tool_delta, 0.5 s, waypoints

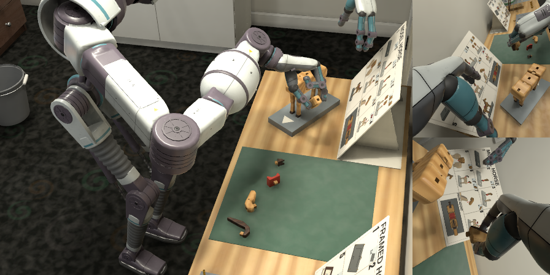R 246 1096 1386, 36 79 -49, 91 -19 36, 17, tips 21 33 153, 23 84 155, 9 56 78. L 398 1042 1650, -23 97 -1, -29 -6 96, 119, tips 21 14 152, 30 -130 154, 6 -130 154. Camera 1290, -5 66 75, 100 7 0

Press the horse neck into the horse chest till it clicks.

R585509402464453507485t502522494i503478494m500499501 L500500500500500500500t500500500
